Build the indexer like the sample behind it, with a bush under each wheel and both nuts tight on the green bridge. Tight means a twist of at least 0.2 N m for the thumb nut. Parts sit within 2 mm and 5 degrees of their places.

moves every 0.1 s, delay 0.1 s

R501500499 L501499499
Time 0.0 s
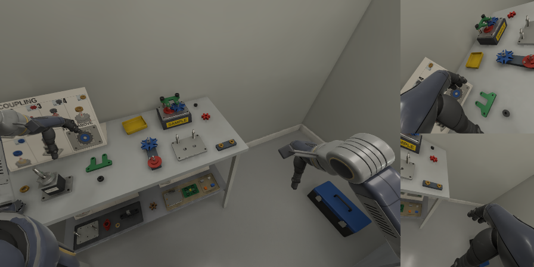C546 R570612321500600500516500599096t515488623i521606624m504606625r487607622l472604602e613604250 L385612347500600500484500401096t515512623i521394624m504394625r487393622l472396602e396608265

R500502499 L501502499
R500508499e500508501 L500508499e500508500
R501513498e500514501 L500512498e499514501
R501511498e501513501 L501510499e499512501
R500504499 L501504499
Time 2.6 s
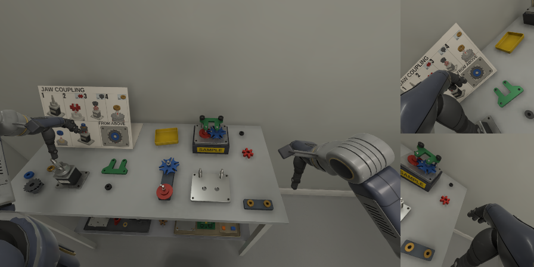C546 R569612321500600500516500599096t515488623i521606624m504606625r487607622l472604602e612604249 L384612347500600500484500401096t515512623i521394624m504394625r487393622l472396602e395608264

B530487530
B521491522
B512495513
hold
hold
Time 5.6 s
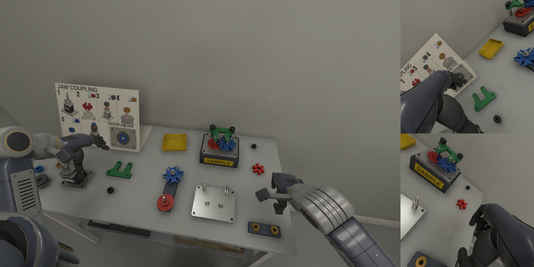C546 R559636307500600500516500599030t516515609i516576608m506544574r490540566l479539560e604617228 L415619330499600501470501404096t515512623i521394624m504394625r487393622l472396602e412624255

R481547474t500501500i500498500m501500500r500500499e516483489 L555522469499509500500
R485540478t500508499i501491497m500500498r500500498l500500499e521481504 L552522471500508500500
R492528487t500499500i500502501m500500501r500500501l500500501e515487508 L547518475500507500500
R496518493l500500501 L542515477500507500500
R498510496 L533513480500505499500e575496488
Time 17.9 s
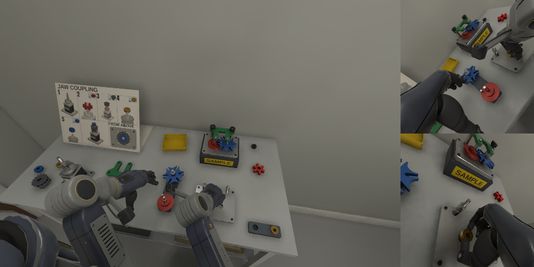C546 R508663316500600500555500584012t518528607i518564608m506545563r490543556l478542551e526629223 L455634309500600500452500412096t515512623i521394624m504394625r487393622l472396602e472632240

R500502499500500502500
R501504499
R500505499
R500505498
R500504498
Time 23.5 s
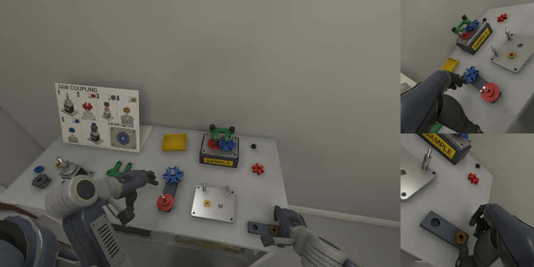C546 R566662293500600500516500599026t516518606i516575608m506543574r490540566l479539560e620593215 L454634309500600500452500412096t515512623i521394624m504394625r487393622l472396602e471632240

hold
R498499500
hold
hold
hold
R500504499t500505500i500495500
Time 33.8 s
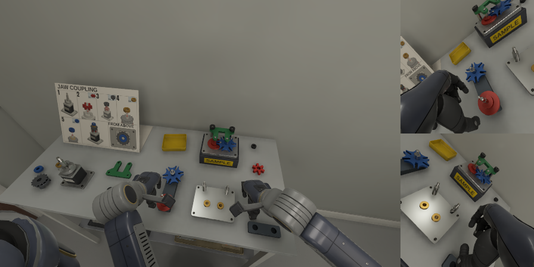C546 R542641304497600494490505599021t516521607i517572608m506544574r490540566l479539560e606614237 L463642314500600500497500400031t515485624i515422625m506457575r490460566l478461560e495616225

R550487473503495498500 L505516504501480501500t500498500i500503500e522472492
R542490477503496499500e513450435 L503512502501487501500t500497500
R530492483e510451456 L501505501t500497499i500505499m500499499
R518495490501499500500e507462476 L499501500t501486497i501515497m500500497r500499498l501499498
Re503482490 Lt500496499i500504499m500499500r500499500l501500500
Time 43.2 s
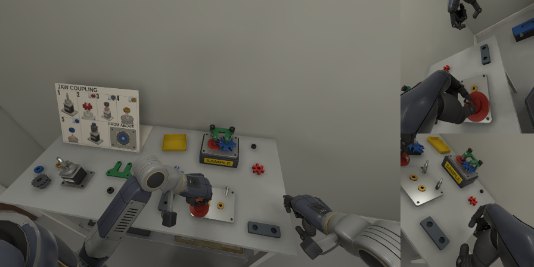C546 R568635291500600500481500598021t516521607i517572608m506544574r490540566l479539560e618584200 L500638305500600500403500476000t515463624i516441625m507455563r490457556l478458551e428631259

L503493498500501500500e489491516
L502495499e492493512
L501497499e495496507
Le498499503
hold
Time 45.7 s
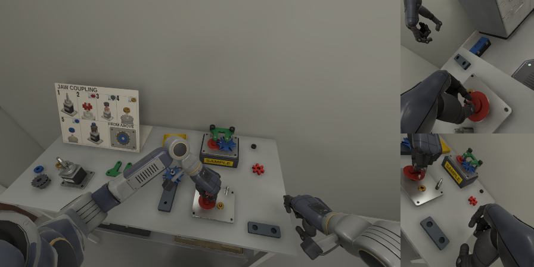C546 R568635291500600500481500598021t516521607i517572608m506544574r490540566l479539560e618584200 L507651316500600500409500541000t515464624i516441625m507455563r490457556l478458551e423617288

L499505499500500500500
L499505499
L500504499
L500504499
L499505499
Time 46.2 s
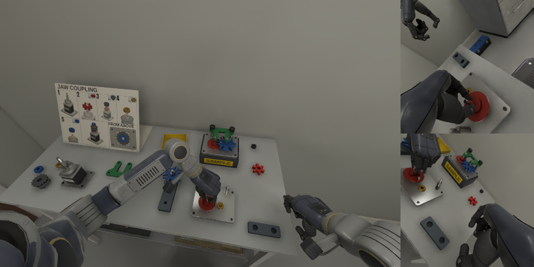C546 R568635291500600500481500598021t516521607i517572608m506544574r490540566l479539560e618584200 L507654316500600500409500541000t515464624i516441625m507455563r490457556l478458551e423618286

L499505499
L499503499
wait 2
Lt501493498i501506498
Lt500499500i500501500
Lt500501500i500499500
Lt500503500i500498500
Lt500504500i500497500
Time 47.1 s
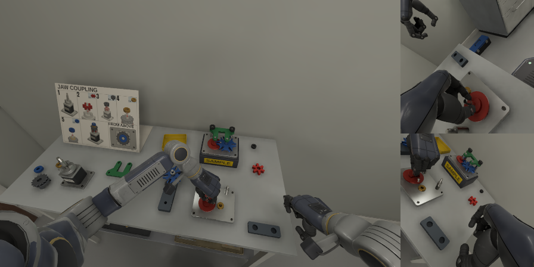C546 R568635291500600500481500598021t516521607i517572608m506544574r490540566l479539560e618584200 L507656316500600500409500541003t515465625i516440625m507455563r490457556l478458551e424619286

Lt500507500i499495500m500500502r500501501l500501501
Lm500500504r500501502
Lt500503500i499498500m500500505r500502506l500501504
Lm499501507r500501504
Lr500502504l501501506
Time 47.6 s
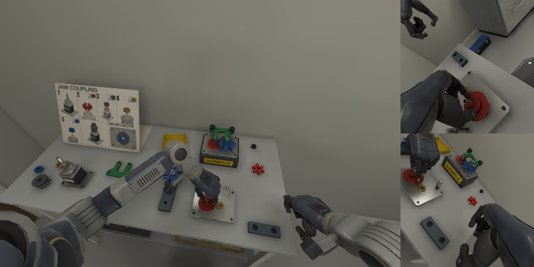C546 R568635291500600500481500598021t516521607i517572608m506544574r490540566l479539560e618584200 L507656316500600500409500541012t515472625i515435625m507455567r490459560l478460553e424619286

L499498499m500500502r500502503l501500503
L499495499m500500502r500501503l500500503
L499489499m500500502r500500502l500500502
L499483499r500500502e497493509
L499480499m500500502r500499502
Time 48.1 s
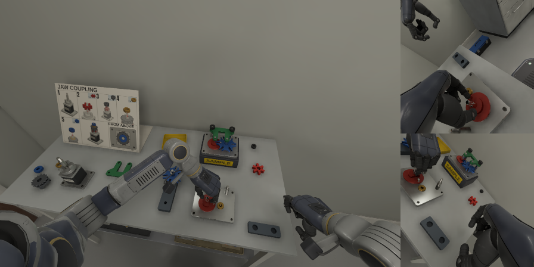C546 R568635291500600500481500598021t516521607i517572608m506544574r490540566l479539560e618584200 L507653316500600500409500541011t515472625i515435625m506456572r490461564l478460559e423619286

L500481499l501501501
L500485499
L499492499
hold
hold
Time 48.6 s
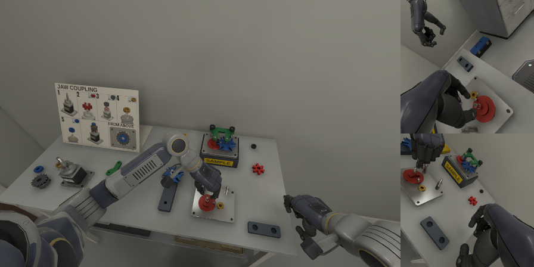C546 R568635291500600500481500598021t516521607i517572608m506544574r490540566l479539560e618584200 L507645316500600500409500541011t515472625i515435625m506457574r490460566l479461560e422615290

L498489500500496500500t500502500i500498500
L495479503500490500500t500509500i500491500
L483482513500480500500
L470491523500471500500
L464499529500467500500e484508472
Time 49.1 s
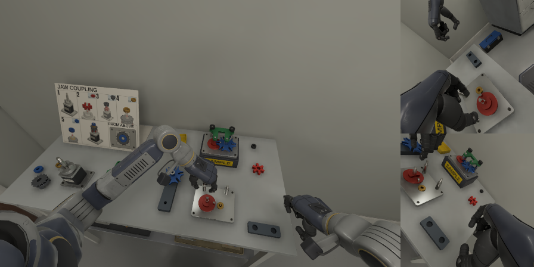C546 R568635291500600500481500598021t516521607i517572608m506544574r490540566l479539560e618584200 L502639320500600500402500520023t515479625i515427625m506456574r490460566l479461560e420616288

L462503530500466500500e487509472
L463506530500466500500e493511472
L464509529500466500500e498512473
L464511529500466500500
L466512528501467501500
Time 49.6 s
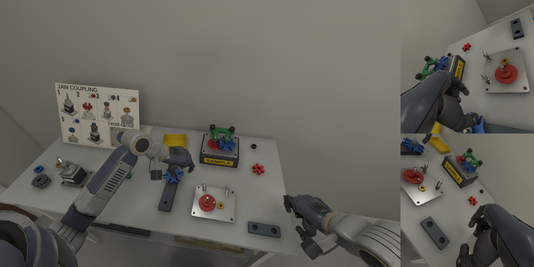C546 R568635291500600500481500598021t516521607i517572608m506544574r490540566l479539560e618584200 L482642336500600499410500457025t515481625i515426625m506456574r490460566l479461560e415621273

L473515522501474501500
L482516514501482501500
L491511506500491500500
hold
hold
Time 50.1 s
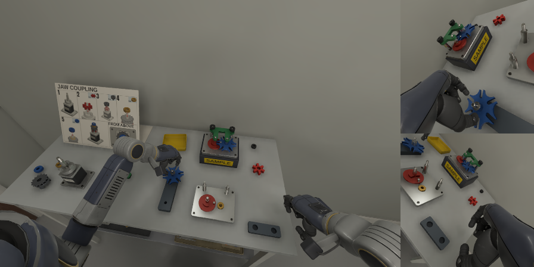C546 R568635291500600500481500598021t516521607i517572608m506544574r490540566l479539560e618584200 L471649345501600499431500428025t515481625i515426625m506456574r490460566l479461560e419626265

L500499499501500501500
hold
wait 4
L500499499
hold
hold
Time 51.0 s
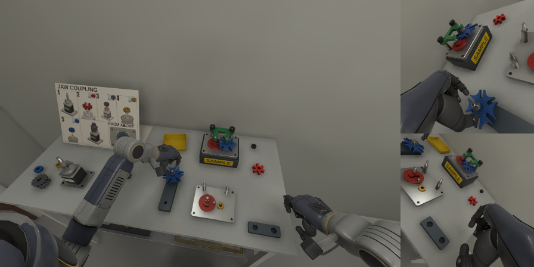C546 R568635291500600500481500598021t516521607i517572608m506544574r490540566l479539560e618584200 L472649345500600500431500428025t515481625i515426625m506456574r490460566l479461560e419626264

hold
L500506499t500493500i500505500
L500513499
L500517499t500494500i500505500
L499516499t500494500i500505500
L500511499t500495500i500505500
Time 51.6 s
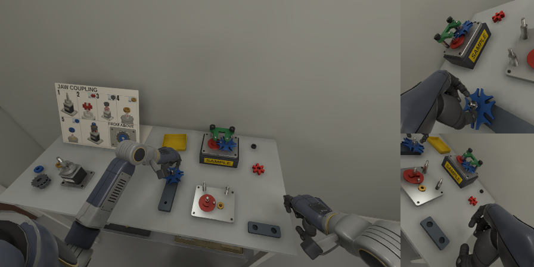C546 R568635291500600500481500598021t516521607i517572608m506544574r490540566l479539560e618584200 L472653345500600500431500428016t515474625i515430625m506456574r490460566l479461560e421627262

L500506499t500495500i500505500
L499503500t500500499i500505500
Li500505500
Li500505500
L500499499i500501500
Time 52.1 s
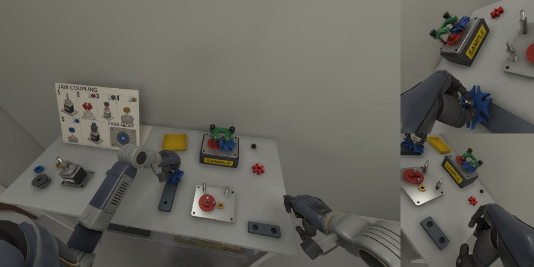C546 R568635291500600500481500598021t516521607i517572608m506544574r490540566l479539560e618584200 L472657345500600500431500428009t515471624i515438626m506456574r490460566l479461560e422628261

Lt501494499i501506498m500500499r500500499l500500499
Lt501488497i502511496m500500497r500500497l500500497
Lt501485496i502513495l501500497
Lm500500497r500500497
Lm500500497r500500497l501499497
Li502512496m500500497
Lt502486496m500500497r500500497l500500498
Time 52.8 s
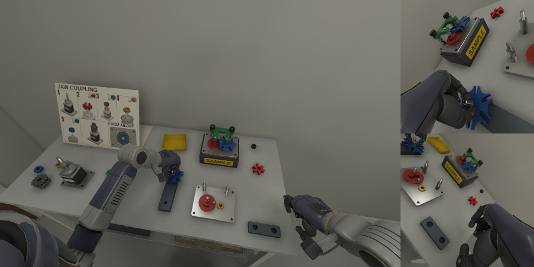C546 R568635291500600500481500598021t516521607i517572608m506544574r490540566l479539560e618584200 L472657345500600500431500428007t515470624i516440625m507456570r490460562l479461556e422628261

Lm500500497r500500497l500500498
L499498499
L499493499m500500497r500499498l500499498
L500487499e492495507
L500484499m500500497r499499499
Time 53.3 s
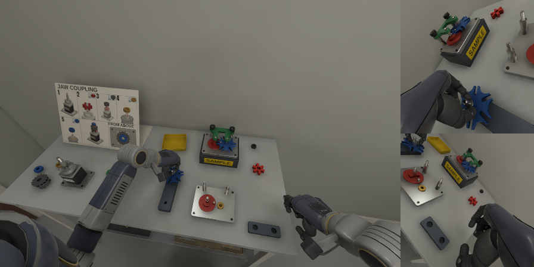C546 R568635291500600500481500598021t516521607i517572608m506544574r490540566l479539560e618584200 L472656345500600500431500428006t515469624i516440625m507456566r491460558l479460553e422628261

L501482498500501500500
L510477493500503500500m500499498r500499499l500499499
L521473485499505501500
L535473476499507502500
L547476469500508502500r499499499
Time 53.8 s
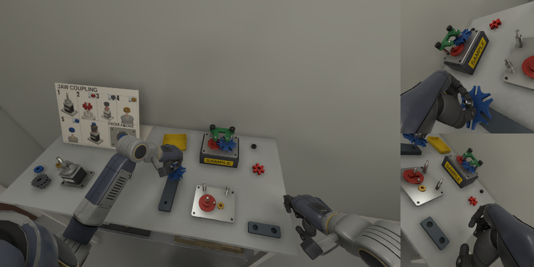C546 R568635291500600500481500598021t516521607i517572608m506544574r490540566l479539560e619584200 L477645342499600500428499431007t515469624i516440625m507455562r490459557l478459551e419625267

L552479466500508501500
L552482465500508501500e512493529
L552493465500508502500e516494527
L552506466500508502500e522498520
L548520468500508501500e522504509
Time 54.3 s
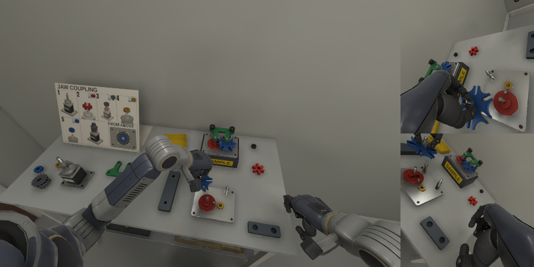C546 R568635291500600500481500598021t516521607i517572608m506544574r490540566l479539560e618584200 L504636325495600500418496442007t515469624i516440625m507455562r490458556l478459551e424623280

L540530473500508501500
L524531483500506501500
L509527492500504500500
L501515498
L498504500
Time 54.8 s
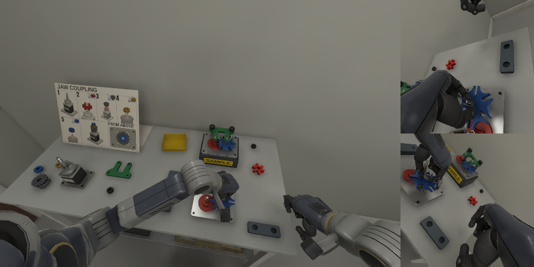C546 R568635291500600500481500598021t516521607i517572608m506544574r490540566l479539560e618584200 L521650314493600501412494453007t515469624i516440625m507455562r490458556l478459551e432625280

hold
L499499499
hold
L499501499501500500500
L498503500
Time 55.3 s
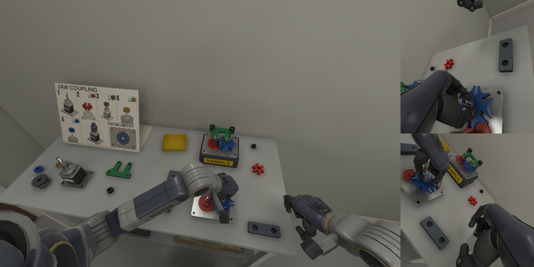C546 R568635291500600500481500598021t516521607i517572608m506544574r490540566l479539560e618584200 L521651314493600501412494453007t515469624i516440625m507455562r490458556l478459551e432626279

L498504500
L498504500
L499505499
L499505499
L498505499500502498500
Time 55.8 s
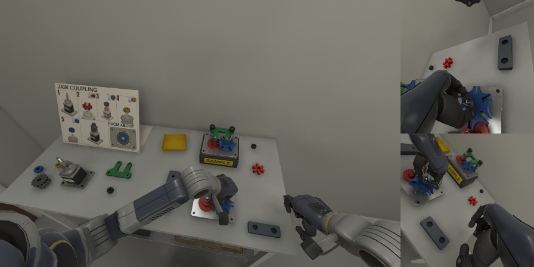C546 R568635291500600500481500598021t516521607i517572608m506544574r490540566l479539560e618584200 L521654314493600501412494453007t515469624i516440625m507455562r490458556l478459551e432627277

L496504500499503496500
L496504500499503495500
L497504499499502496500
L498502499500501498500
hold
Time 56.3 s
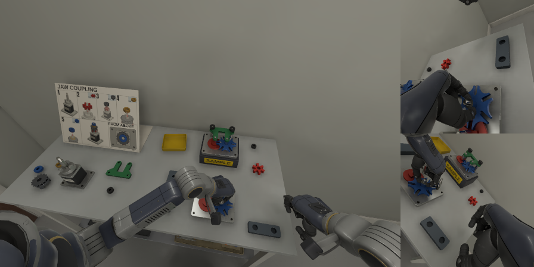C546 R568634291500600500481500598021t516521607i517572608m506544574r490540566l479539560e618584200 L520657314499600500410499457007t515469624i516440625m507455562r490458556l478459551e430628272

hold
Lt501490497i502509497r500499500
Lt500496499i500503499
Lt500501500i500499500r500501500
Lt500502500i499498500r500501500
Lt500503500i500497500
Lt500503500i500497500
Li500497500m500500501
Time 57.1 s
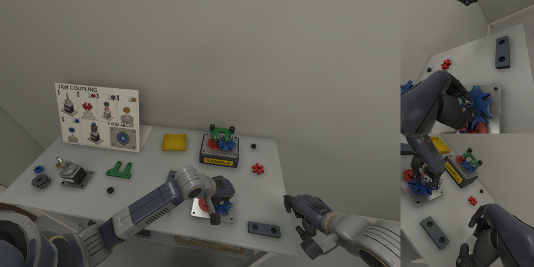C546 R568635291500600500481500598021t516521607i517572608m506544574r490540566l479539560e618584200 L520657314499600500410500457012t515472624i515437625m507455562r490458556l478459551e430628272

L499500499t500501500i500497500m500500502r500502503l501502503
Lm500501506r500501506l500502505
L499496499i500498500
L499491499m500501504r500500503
L500484499r500500502l501500502
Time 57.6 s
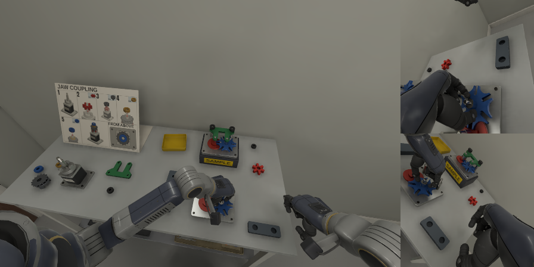C546 R568635291500600500481500598021t516521607i517572608m506544574r490540566l479539560e618584200 L520656314499600500410500457014t515474624i515432625m507456568r490459562l478461556e430628272

L499480500m500500502r500500502e499493515
L499480500r500500502l501500502
L499483499m499500502r500500502l500500502
L499490499m499500502r500500502
Lm500500502l500500501
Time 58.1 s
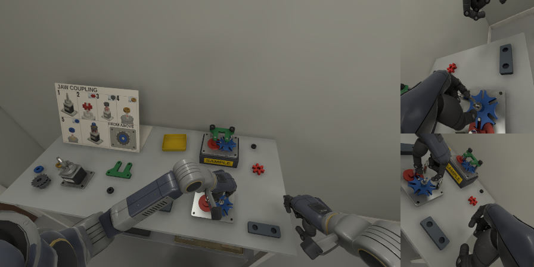C546 R568635291500600500481500598021t516521607i517572608m506544574r490540566l479539560e618584200 L520647314499600501410500457015t515474624i515432625m506456570r490460565l479461559e429625278

Lm500500502
Lm500500502
Lm500500502
Lm500500502
L499500499
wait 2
L497489499500499500500t500506500i499495500
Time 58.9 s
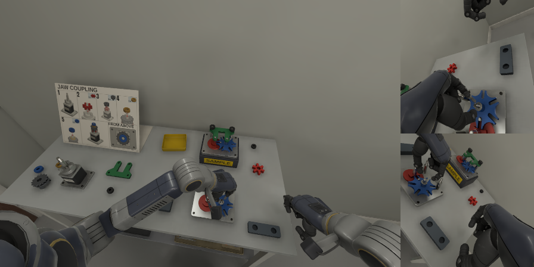C546 R568635291500600500481500598021t516521607i517572608m506544574r490540566l479539560e618584200 L520647314499600500410500457015t515474624i515432625m506457574r490460566l478461559e429625278

L492480501500497500500t500509500i499491500
L474482508500493500500i500492500
L454491514500488500500i500496500e481505475
L442498517500486499500e479507461
L437502519500485500500
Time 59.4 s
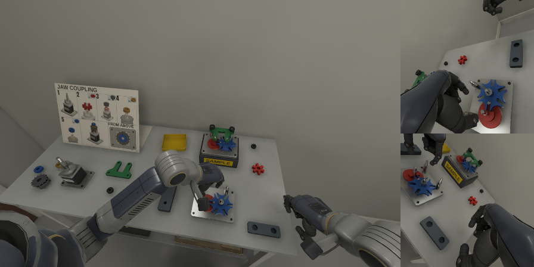C546 R568635291499600500481500598021t516521607i517572608m506544574r490540566l479539560e618584200 L506640318500600500416500445027t515482624i515423625m506457574r490460566l478461559e425625275

L436504519500485500500
L436505519499485500500
L436505520499485501500
L437505520500485501500e490497480
L437509519500485501500e491497481
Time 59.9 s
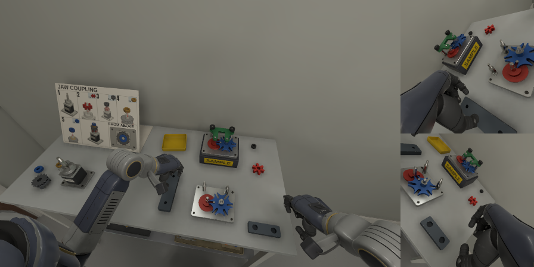C546 R568635291500600500481500598021t516521607i517572608m506544574r490540566l479539560e618584200 L472642330500600500435500424028t515483624i515423625m506457574r490460566l478461559e420628254

L437513519500484500500e495498484
L438515519500484500500e496498488
L439516519500485500500e494497493
L439517519500485501500e492496497
L439516518500485501500e490495500
